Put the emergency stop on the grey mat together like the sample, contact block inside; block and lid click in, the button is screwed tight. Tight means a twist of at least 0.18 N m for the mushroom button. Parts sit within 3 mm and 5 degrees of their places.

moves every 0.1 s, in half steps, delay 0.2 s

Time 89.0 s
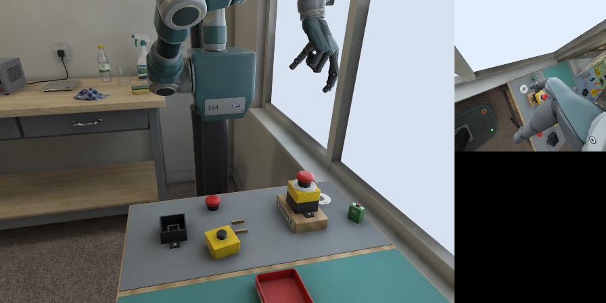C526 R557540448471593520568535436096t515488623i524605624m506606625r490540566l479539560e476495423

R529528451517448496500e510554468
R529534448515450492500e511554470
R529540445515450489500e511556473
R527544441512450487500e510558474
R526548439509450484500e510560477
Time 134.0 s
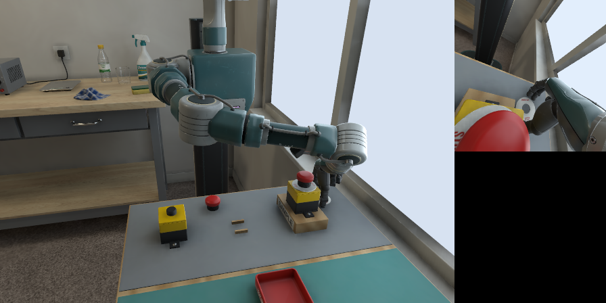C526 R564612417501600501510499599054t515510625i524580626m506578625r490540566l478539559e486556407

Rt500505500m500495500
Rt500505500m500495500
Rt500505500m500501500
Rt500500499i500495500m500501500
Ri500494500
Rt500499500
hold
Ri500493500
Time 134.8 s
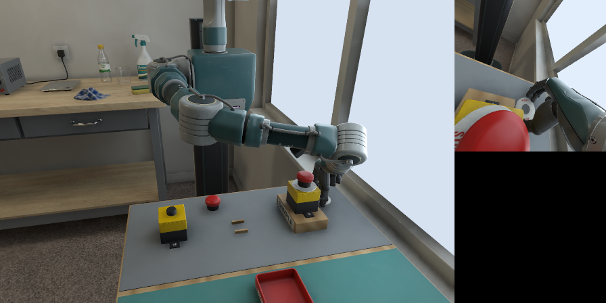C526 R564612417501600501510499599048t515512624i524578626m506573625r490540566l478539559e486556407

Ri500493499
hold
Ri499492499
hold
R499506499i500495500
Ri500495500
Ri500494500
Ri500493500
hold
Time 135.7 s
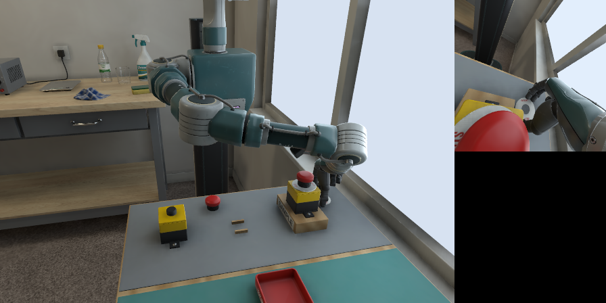C526 R564611417501600501510499599046t515512625i524572626m506574625r490540566l478539559e486556407

Ri499491499
Ri499490499
hold
Ri499490499
R498508496i500489499
Ri499488498
Ri499487498
Ri499486498
hold
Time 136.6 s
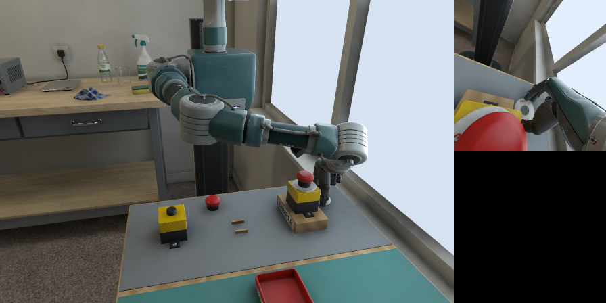C526 R564611418501600502510498599044t515512625i525567627m506574625r490540566l478539559e486556407

Rt500503500i499493498m500499500
Rt500508499i498492497m500497499r500500499
Rt500512499i498490497m500495499r500500497l501500498
Rt501512498i498488496m500495498
R498506496t501511499r500500497l501501497
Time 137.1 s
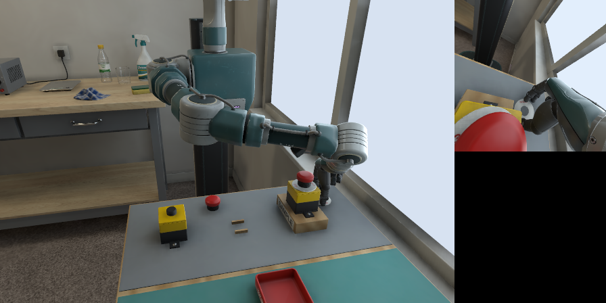C526 R564611418501600501510498599038t515515624i525564627m506572625r490540566l478539559e486556407

R497500497r500500497l501500497
R497486497496498499500
R497464500495498493500r500500497l500500498
R496432504489500482500r500500497l500500498
R495406506482500473500
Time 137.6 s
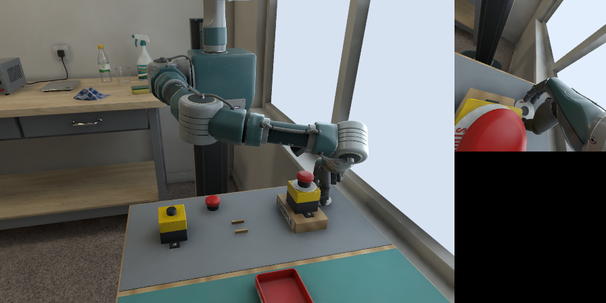C526 R564609416501600500510500600035t514515624i526563627m506568623r490540561l479539555e486555407

R490390505477502466500r500501497l500501498
R482390502477506463500e411446479
R460412493483520468500e396456481
R435438482492534476500r500501499l500501499e380472486
R410470472502548486500e365494493
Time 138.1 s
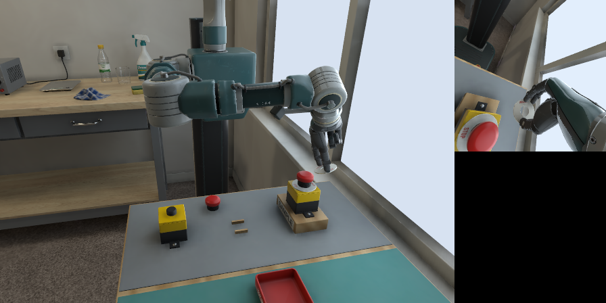C526 R562584416528594482515514598035t514515624i526563627m506568623r490541557l479540552e470543402

R392486464511556491500e352496505
R384500461514562494500r499501499l500501499
R382500460514564494500
R384500461512562492500
R385500460511562491500e361508560
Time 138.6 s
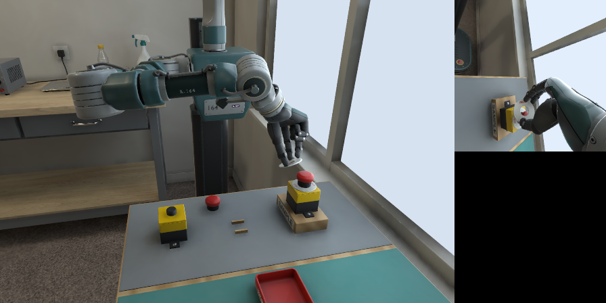C526 R536578407527592472560506580035t514515624i526563627m506568623r490542556l478542551e434539402

R385500460509564490500e367502574
R385500460508564488500e378508583
R386506461510562492500e391510587
R388514460515562498500e416510580
R393524457526562504500e435510568
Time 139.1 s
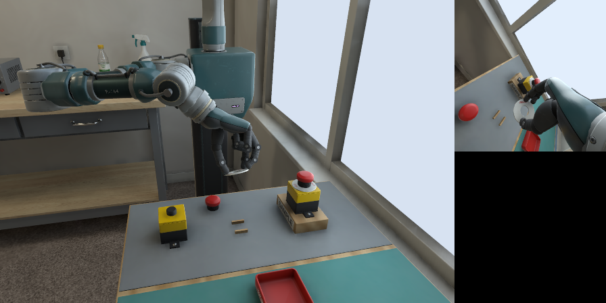C526 R505578395519593468594493534035t514515624i526563627m506568623r490542556l478542551e398541418

R396534457534562510500e456510552
R405544459540556510500e472508537
R419544464539546508500
R445536477529532504500
R471524490514518502500
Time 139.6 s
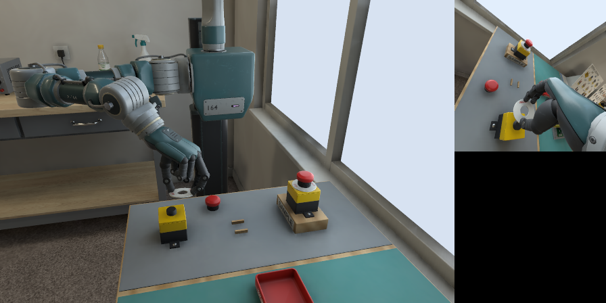C526 R477587384502599490598496479035t514515624i526563627m506568623r490542556l478542551e383544434

R489512498504508501500
hold
hold
hold
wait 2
R504498501
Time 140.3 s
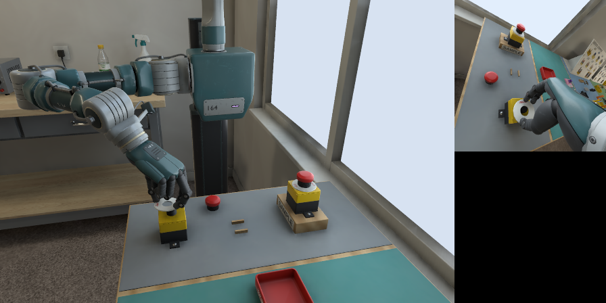C526 R470592382500600500594500467035t514515624i526563627m506568623r490542556l478542551e381545437

hold
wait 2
R503498500504504498500
R506500497507506495500
R508500494507508495500
R508500494508508497500
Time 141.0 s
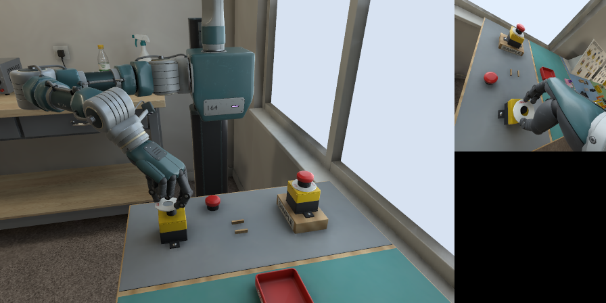C526 R471592382501600501594500466035t514515624i526563627m506568623r490542556l478542551e381545436

hold
R504498501501502499500
hold
hold
R500504503
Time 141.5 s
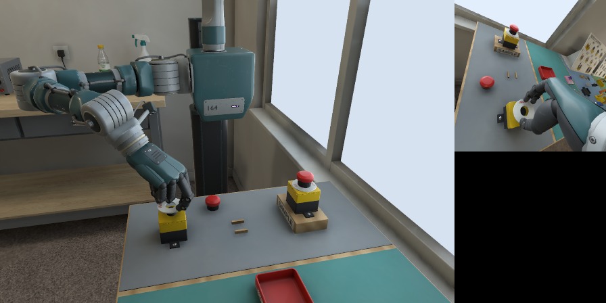C526 R472592380504600506592499462035t514515624i526563627m506568623r490542556l478542551e382545435

R500508503501500499500
R501508501
R501508501
R503508503
R502506504
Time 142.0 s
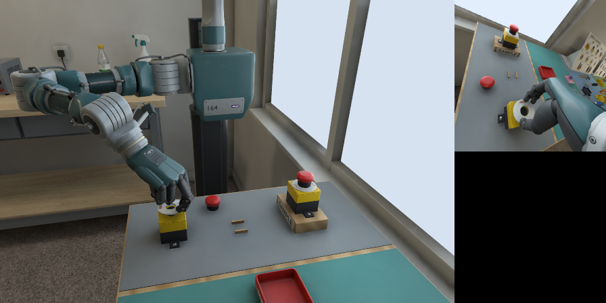C526 R472593381505600507592498462035t514515624i526563627m506568623r490542556l478542551e382546435

R500506503
R500508503
R501508501
R500508503
R500508503
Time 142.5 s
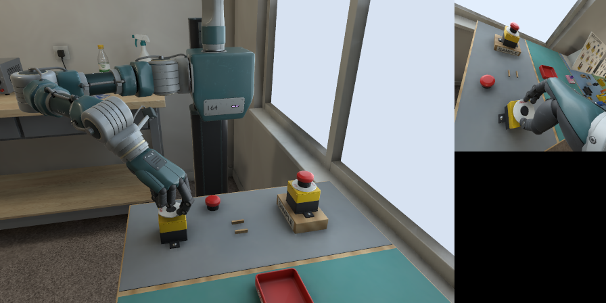C526 R472595381505600507592498462035t514515624i526563627m506568623r490542556l478542551e382546435

R500508503
hold
hold
Ri497489497m500500501r500501500
R501500501500498500500t502507499i498496498m500504501r500500502l500499501
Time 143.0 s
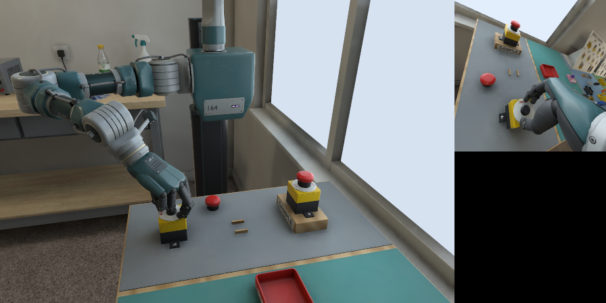C526 R472597380505600507592498462035t514515624i526564627m506568623r490542556l478542551e382547435

Rt501501500i500509499m500510502r500499506l501498505
R501498501t501496500i499515499m500514501
R503488503t500495500i500517499m500511501r500498507
R505476507500496500500t500494500i498512499l500500502
R512464514499484501500t500497500l500500502
R519460523499468501500t500499500i499502500r500500502
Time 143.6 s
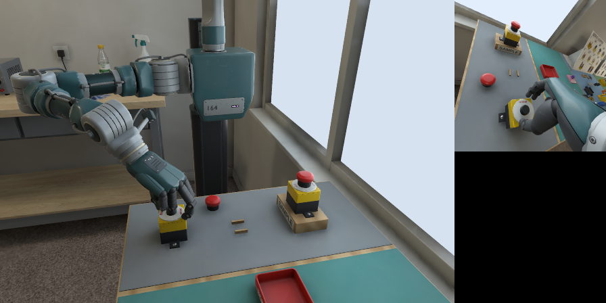C526 R472595380505600507593498463053t515512624i525579626m506581625r490540563l479540556e382547435

R531470537496448502500l500500502
R541484551496430502500e530492465
R545494557494420500500
R547498559496418499500
R545508560496416499500l501499501
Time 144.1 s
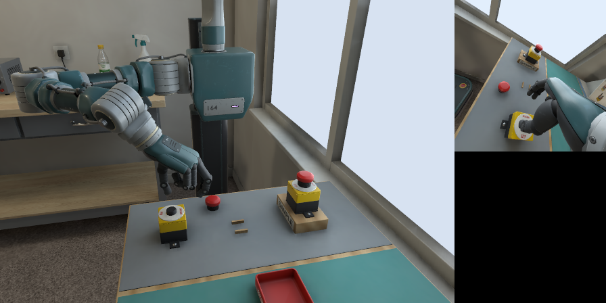C526 R479589389500600505600499505057t515511624i524583625m506582625r490540566l478540559e386545430

R547518559496418499500
R541536553497426497500e555514455
R533548547499438499500
R521544530499458499500
R514530518499478499500
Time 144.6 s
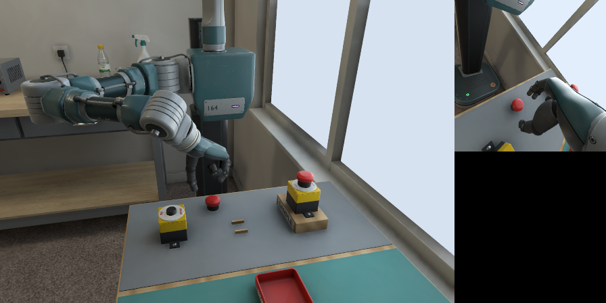C526 R490594403500600501572500569057t515511624i524583625m506582625r490540566l479539560e399547417

R506514508500492500500
hold
R500500503
hold
R501502501
R501510501
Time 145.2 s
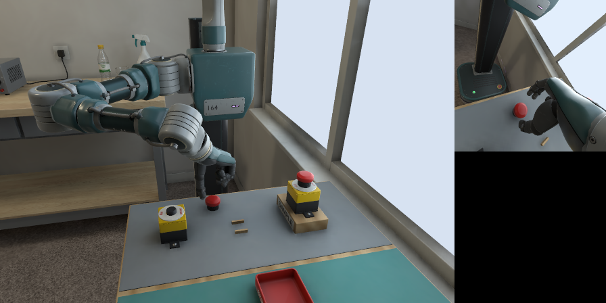C526 R492600406500600500561500580057t515511624i524583625m506582625r490540566l479539560e404550413

R500522503
R500534503
R500538503
R500530503
R501518501
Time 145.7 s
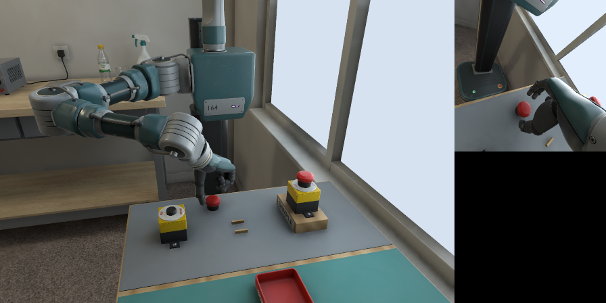C526 R492605406500600500561500579057t515511624i524583625m506582625r490540566l479539560e404552414

hold
hold
hold
Rt500505500i500495500m500495500
hold
Rt500505500i500495500m500495500
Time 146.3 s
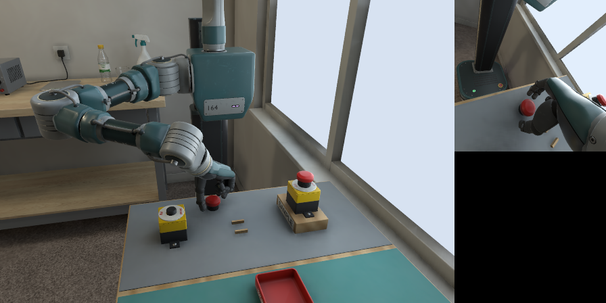C526 R492609406500600500561500579057t515511624i524583625m506582625r490540566l479539560e405554414

Rt500504500i500495500m500495500
Rt500504500i500495500m500495500
Rt500504500i500495500m500495500
Rt500504500i500495500m500495500
Rt500504500i500495500m500495500
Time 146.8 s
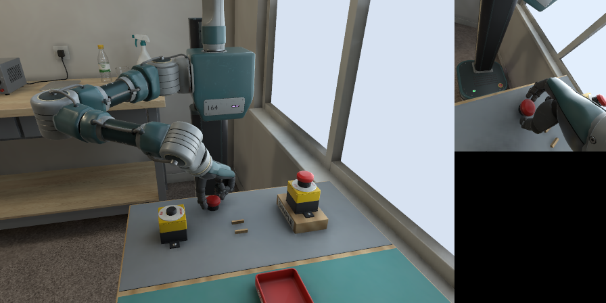C526 R492608406500600500561500579041t515518624i524574625m506574625r490540566l479539560e405554414

Rt500504500i500495500m500495500
R500500503t500504500i500495500m500499500
Rt500501500i500499500m500499500
Rt501509498i499497499m500495498r500500499l500500499
Rt501516496i499493498m500491497r500500497l500500497
Rt502521494i499490497m500490496l501500497
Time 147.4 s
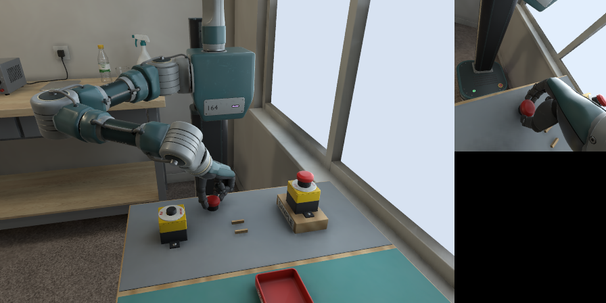C526 R492608406500600500561500579033t515521625i524569626m506570626r490540566l479539560e404554414

R501494501t502520495r500500497
R501484501499498499500t502520495i499490497m499489496r500500497l501501498
R495468493499488499500l501500498e503484497
R485450484500472500500r500500497l500500498e515476489
R475440471500454503500r500500497l500500498e527472482
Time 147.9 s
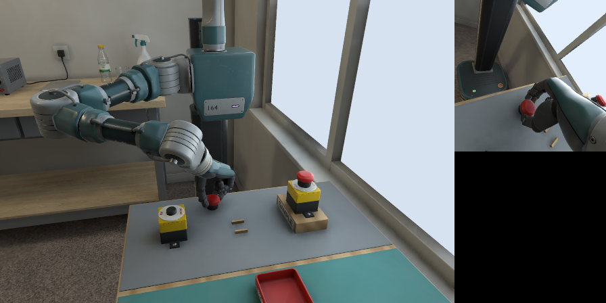C526 R492607406501600500560500580031t515523624i524568625m506569625r490540563l479539556e404554414

R467436459499436501500e539474476
R461438454500426500500t501520495m500490497r500501497l500501498e544474475
R458444451501420501500e546474477
R457456450500420503500e544452481
R457470450499418501500r500501499l500501499e542430487
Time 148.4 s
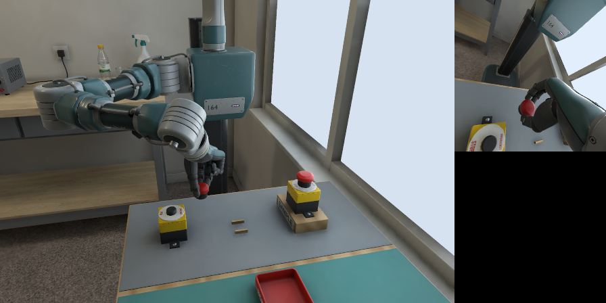C526 R485593398501600500520500598030t515522624i524568625m506568625r490540559l479540553e411547409

R457484452499424501500e534422496
R460500458499432501500e531434499
R470512467499448501500r500501499l500501499e525456499
R482514481499466501500e518476498
R492510490499482501500e510490498
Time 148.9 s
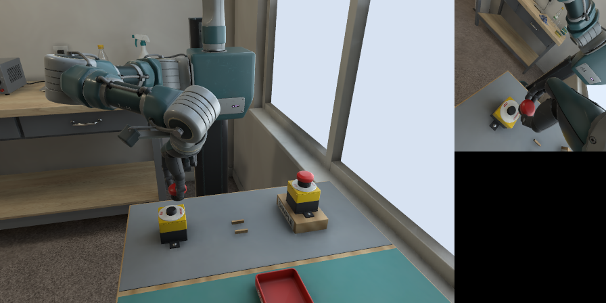C526 R473586385501600500454500589030t515522624i524568625m506568625r490541557l478541552e420532407

Rr499501499
hold
R500498503499500501500
hold
R502502504
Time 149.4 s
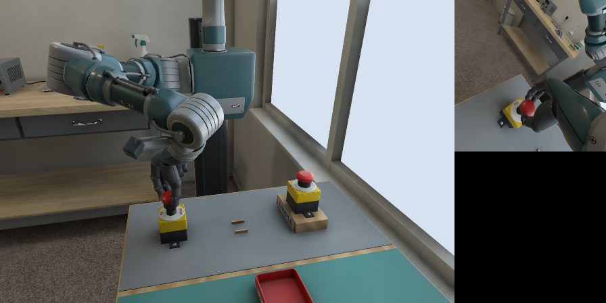C526 R471589382500600500440500580030t515522624i524568625m506568625r490542556l478542551e422528407

R502506504e503496500
R500508503501500501500e506494500
R500506503e508490500
R500506503e506494500
R500506503e503498500
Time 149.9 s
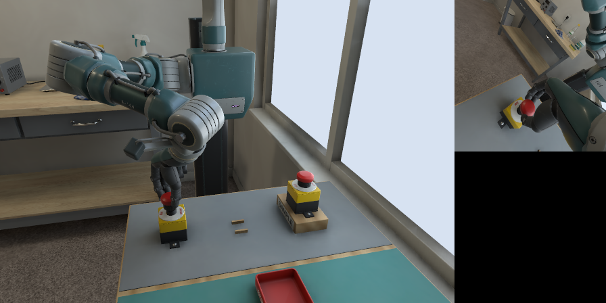C526 R471590382500600500440500580030t515522624i524568625m506568625r490543556l478542551e423527407

R501506501
R501506501
R503506503
R502506504
R500506503
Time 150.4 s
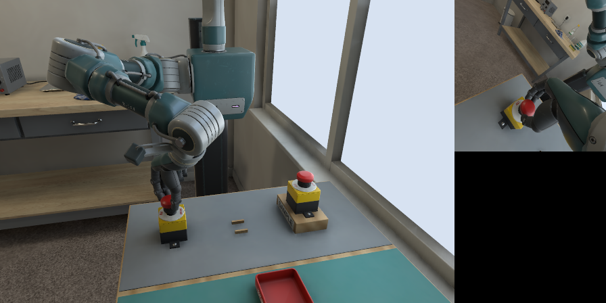C526 R471592382499600500440499580030t515522624i524568625m506568625r490543556l478542551e424527407

hold
hold
R500504503500544500500
R500504503500588500500e468514509
R500504503500608500500
R502504504500610500500e443508524
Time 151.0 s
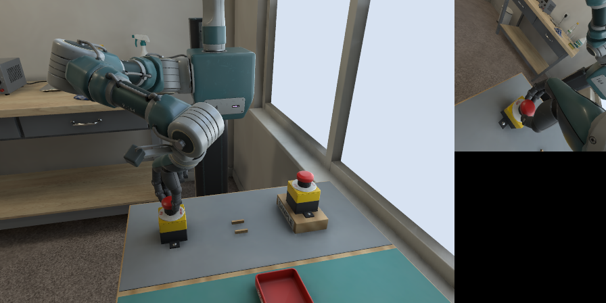C526 R471592382499600500448500586030t515522624i524567625m506568625r490543556l478542551e423528407

R502504504499610499500
R502504504499610499500e424506542
R502504504500610500500
R503504503500612500500e416520556
R503504503500612497500
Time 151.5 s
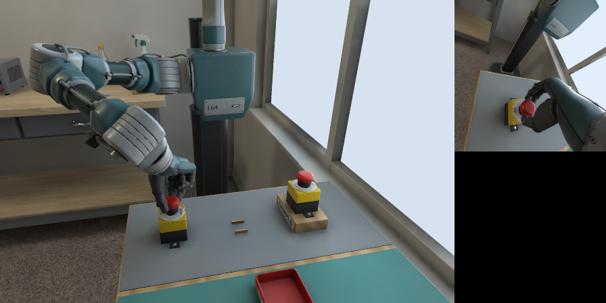C526 R471592382500600499541500591030t514522624i524567625m506568625r490543556l478542551e408529414

R503504503500610497500
R503504503499608499500e437500567
R503504503500604500500
R503504503499594499500t504521495i498491498
R503504503500582497500e476486538
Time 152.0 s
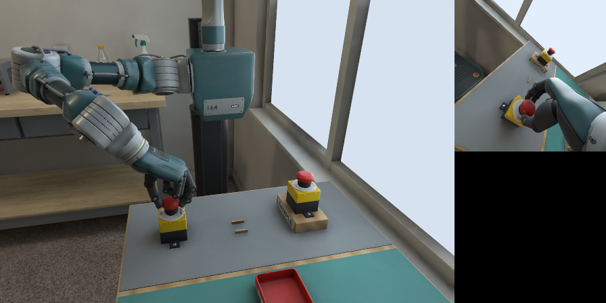C526 R471592382500600499599500516030t514522624i524567625m506568625r490543556l478542551e388532429

R503504506500574497500e486488528
R503504506500572500500e487506518
R503504506501572501500e489524506
R503504506501574501500e498530493
R503504506500582500500e505530483
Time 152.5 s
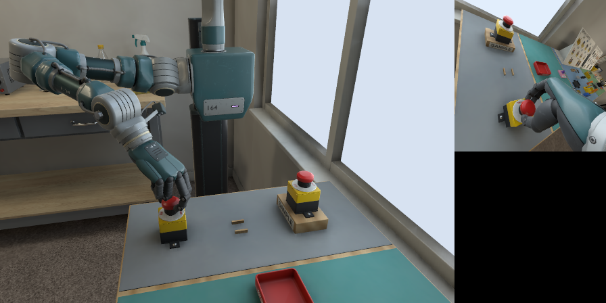C526 R471592382500600499584499445030t514522624i524567625m506568625r490543556l478542551e382530438

R502504504499590501500e518530465
R502504504499598501500
R502506504501606501500
R502504504501610501500
R500504503500610503500e593468425
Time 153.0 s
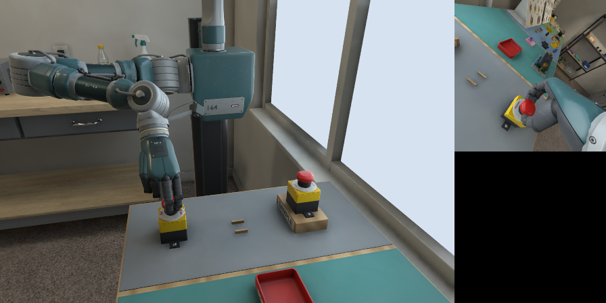C526 R471592381500600499523499403030t515523624i524568625m506569625r490543556l478542551e386535431

R500504503500610503500e593468433
R500504503500610503500e595470443
R500504503501610501500e592454459
R499504504501610501500e591442472
R499504504500584503500e564460483
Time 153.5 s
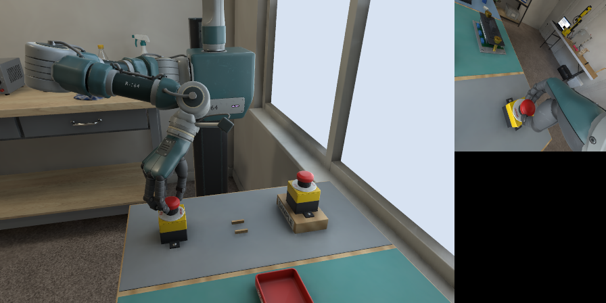C526 R471593381500600499432499426030t515523624i524568625m506569625r490543556l478542551e408528414

R500502503500542503500
hold
hold
Rt501514497i499493499m500492498
R500502503500498500500t500504499i500498499m500498499
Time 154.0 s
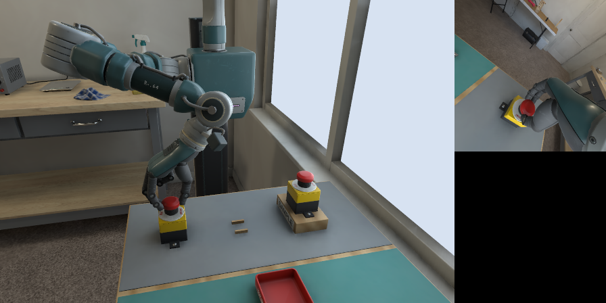C526 R471593382499600500403499475030t516523624i524568625m506568625r490543556l478542551e421520410

Rt500499500i500501500m500501500
R500502503500492500500t500499500m500502500
R500502503500456500500t500499500i500502500m500502500
R502500504501416499500t500498500i500503500m500503500e449494526
R500498506501396499500t500494500i500507500m500508500r500499502l500499501
R503498506500392500500t499494500i500507500r500499504l500499503
